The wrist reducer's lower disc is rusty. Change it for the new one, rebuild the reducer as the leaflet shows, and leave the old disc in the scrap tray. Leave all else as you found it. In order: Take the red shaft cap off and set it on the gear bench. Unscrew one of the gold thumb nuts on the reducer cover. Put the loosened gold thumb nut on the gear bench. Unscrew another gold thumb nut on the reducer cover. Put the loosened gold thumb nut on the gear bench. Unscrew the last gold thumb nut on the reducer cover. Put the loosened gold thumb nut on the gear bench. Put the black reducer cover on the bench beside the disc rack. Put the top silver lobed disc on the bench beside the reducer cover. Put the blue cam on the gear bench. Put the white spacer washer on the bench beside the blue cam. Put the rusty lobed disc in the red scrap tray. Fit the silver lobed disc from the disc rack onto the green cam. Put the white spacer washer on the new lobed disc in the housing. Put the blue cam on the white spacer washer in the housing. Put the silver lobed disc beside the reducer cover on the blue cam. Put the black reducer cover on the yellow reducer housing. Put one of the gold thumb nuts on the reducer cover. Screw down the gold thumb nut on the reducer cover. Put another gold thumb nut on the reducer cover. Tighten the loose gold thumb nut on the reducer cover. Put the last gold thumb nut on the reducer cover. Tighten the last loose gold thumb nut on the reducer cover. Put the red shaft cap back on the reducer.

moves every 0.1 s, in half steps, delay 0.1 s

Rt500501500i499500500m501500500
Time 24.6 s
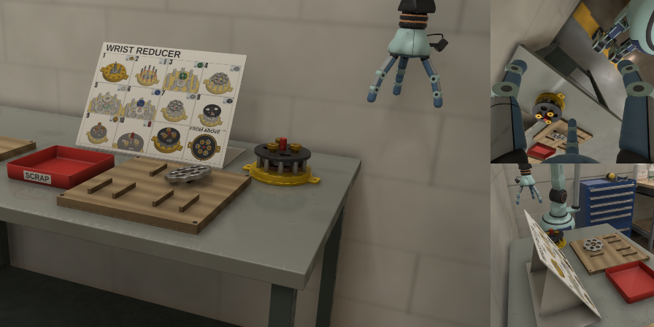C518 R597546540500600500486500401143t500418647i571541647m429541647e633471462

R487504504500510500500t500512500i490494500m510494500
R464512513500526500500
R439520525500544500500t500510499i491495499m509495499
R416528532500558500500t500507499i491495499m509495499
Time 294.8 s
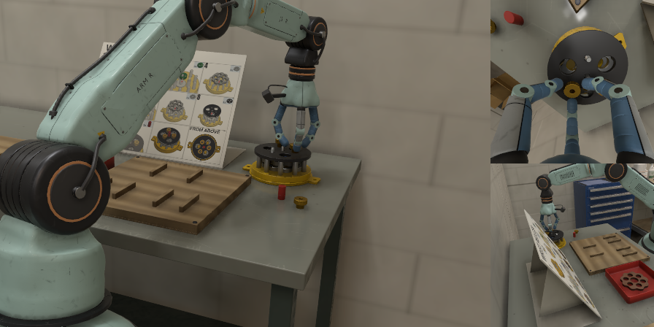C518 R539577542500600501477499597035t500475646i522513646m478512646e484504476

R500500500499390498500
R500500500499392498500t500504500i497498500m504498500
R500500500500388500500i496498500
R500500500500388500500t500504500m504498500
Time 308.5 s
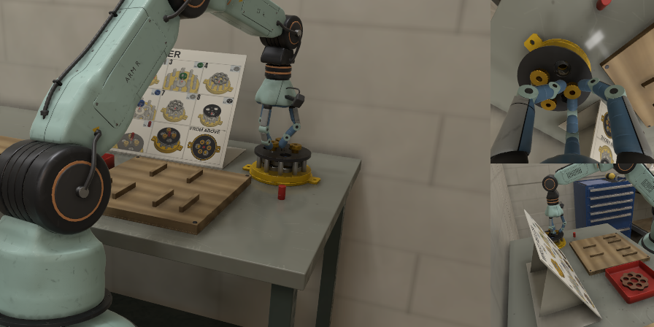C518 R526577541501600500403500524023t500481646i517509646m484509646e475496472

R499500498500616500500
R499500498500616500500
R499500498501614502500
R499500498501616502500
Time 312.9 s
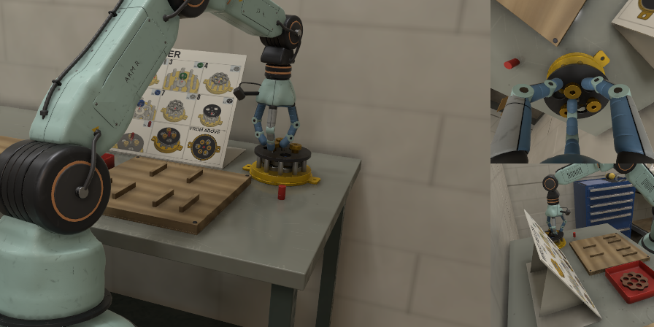C518 R526577540500600501498499600035t500474646i522512646m478512647e475496472

R500500500500382500500
R500500500499382498500
R500500500499380498500
R500500500500382500500
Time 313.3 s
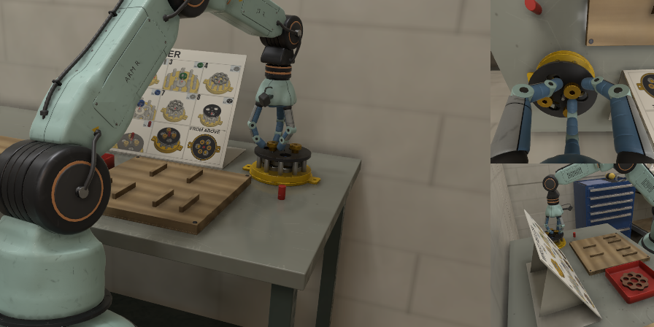C518 R526577540501600501421500561035t500474646i522512646m478512647e475496472

R500500500498382501500t500504500i496498500m504498500
R500500500499382498500
R500500500500382500500t500504500m504498500
R500500500500382500500t500504500i496498500m504498500
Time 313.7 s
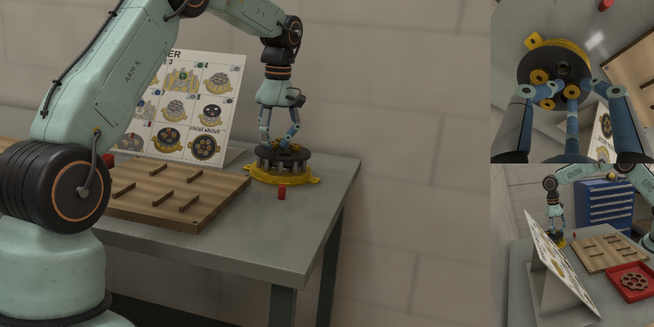C518 R526577540500600500406500466027t500478646i519510646m482511647e475496472

R500500500500426500500t500500501i499500500m501499500
R500500500500518500500t500504498i494497497m507496496
R500500500500590500500t500509496i489493494m513493493
R500500500500616500500t500511495i487492493m515492492
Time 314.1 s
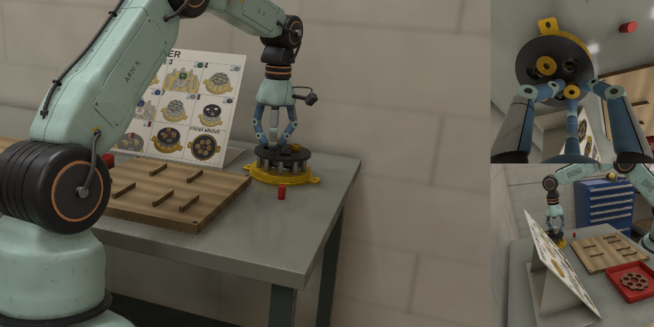C518 R526577540500600500403500476024t500480646i517509646m483510646e475496472

R500500500500620500500t500512495i485492493m515491492
R499498498500620500500t500511495i485493493
R499498498500618500500
R499498498500618500500
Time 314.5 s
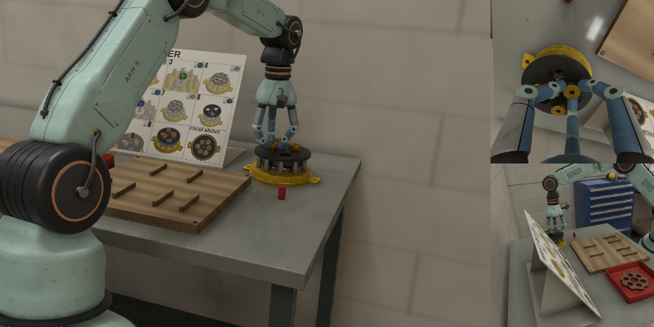C518 R526577540500600500421500562023t500480646i516509646m484510646e475496472

R499498498500620500500
R499498498500618500500
R499498498500618500500
R499498498500616500500
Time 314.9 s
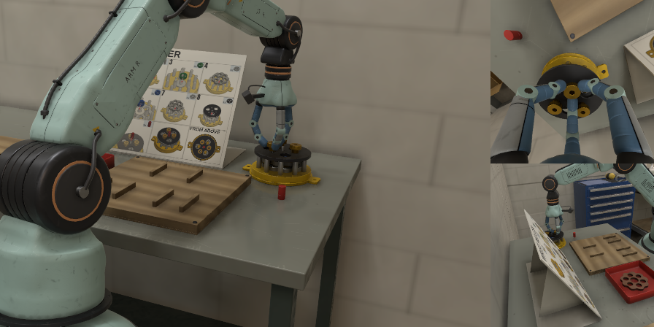C518 R526577540501600500499500600023t500481646i517509646m484510646e475496473

R499498498502618499500
R499498498502618499500
R499498498501618502500
R499498498501618502500
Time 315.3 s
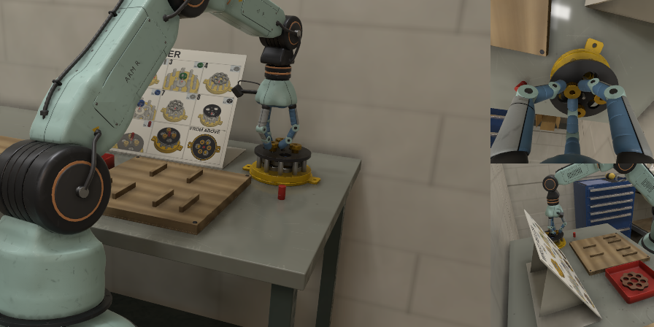C518 R526577540500600500577499564023t500481646i517509646m484510646e475496472

R499498498500618500500i485492492m514489492
R498498499500618500500
R498498499500620500500
R499498498500616500500
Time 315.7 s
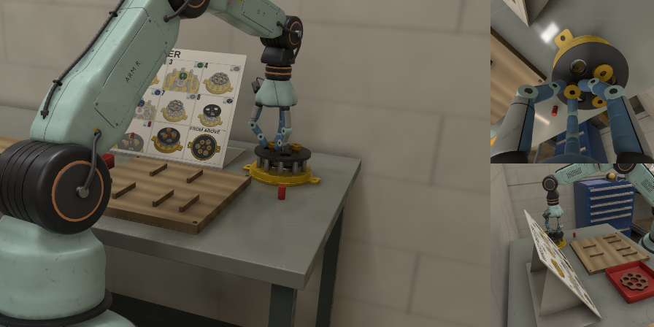C518 R526577540500600500598500479023t500481646i517509646m484510646e475496472

R498498499500618500500
R498498499502620499500
R498498501502618499500
R498498501500620500500
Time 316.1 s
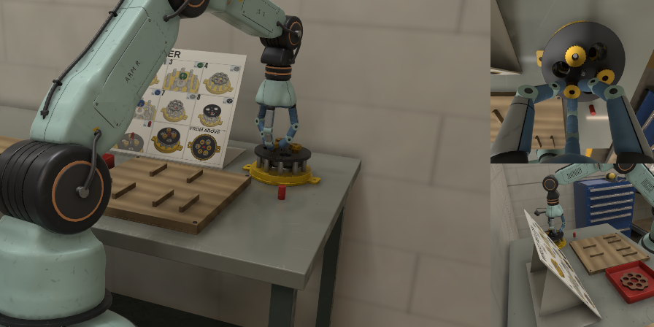C518 R526577540501600501535500406023t500480646i517509646m484510646e475496472

R498498501500618500500t500506497i491496496m507494496
R500498500500618500500t500501500i499500500m501499500
R500498500500594500500t500498500i502501500m498501500
R500500500500550500500t500496500i503502500m497502500
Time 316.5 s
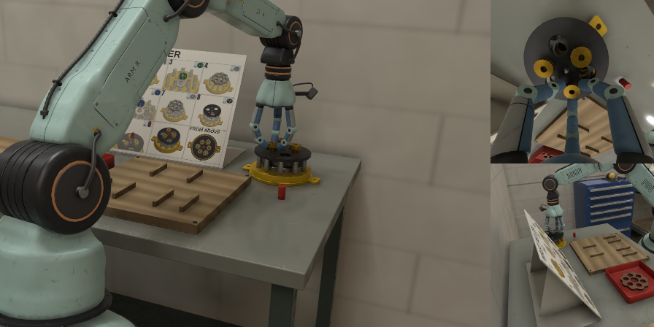C518 R526577540501600500465500406026t500479646i518510646m483511647e475496473

hold
hold
Ri502501500m497501500
Ri502502500
R500500500500472500500t500499500
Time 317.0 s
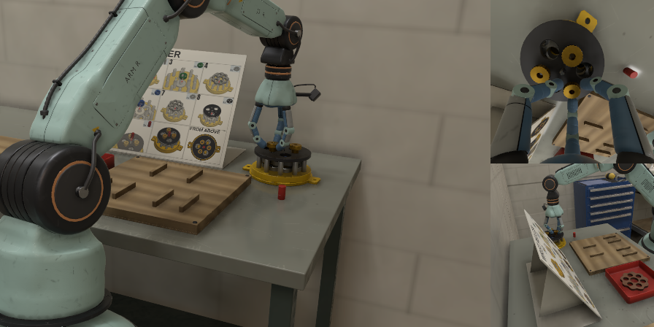C518 R526577540501600500459500409033t500476646i521511646m479512646e475496473

R500498500500426500500
R500498500500394500500
R500498500500382500500
R500500500500380500500
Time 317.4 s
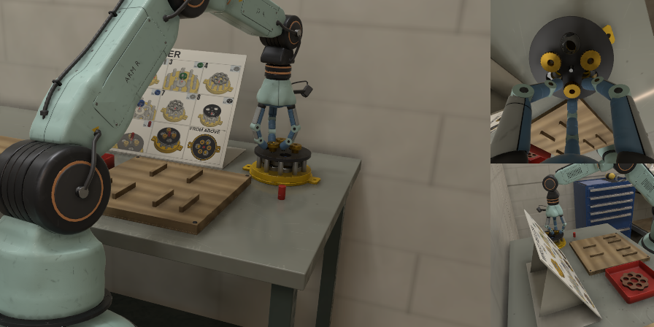C518 R526577540501600500538500408035t500475646i522513646m478512646e475496472

R500500500500382500500
R500500500500382500500
R500500500500382500500
R500500500500382500500
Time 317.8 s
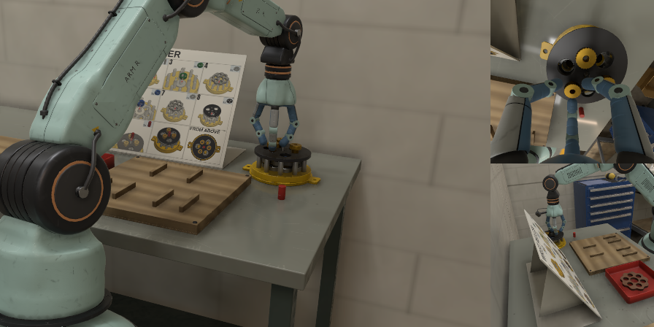C518 R526577540501600501592500461035t500475646i522513646m478512646e475496472

R500500500498380501500
R500500500498382501500
R500500500500382500500
R500500500500382500500
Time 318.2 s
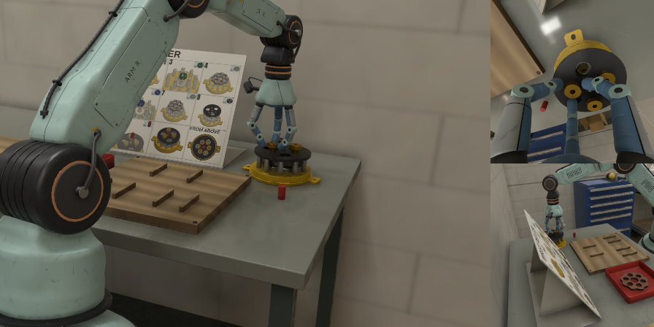C518 R526577540500600501582499558035t500475646i522513646m478512646e475496472

R500500500500384500500
R500500500500382500500
R500500500500382500500
R500500500499382498500
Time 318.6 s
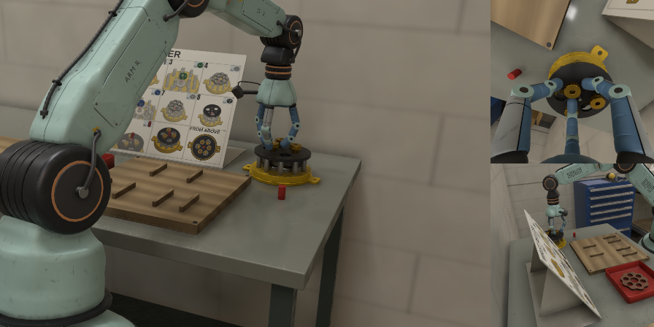C518 R526577540500600501506499600035t500475646i522513646m478512646e475496472

R500500500499382498500
R500500500498384501500
R500500500498382501500
R500500500500382500500
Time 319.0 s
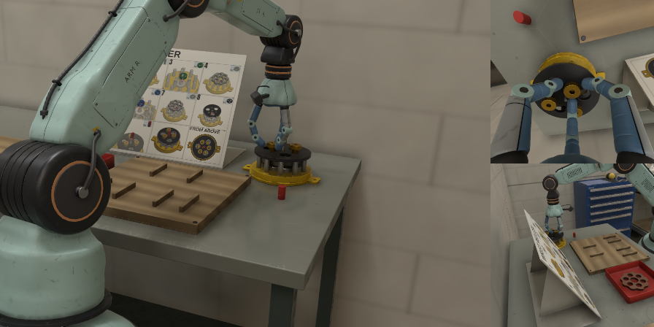C518 R526577540500600500434500575035t500475646i522513646m478512646e475496472

R498500501500382500500
R500500500499382498500t500504500i496498500m504498500
R500500500499382498500
R500500500500382500500
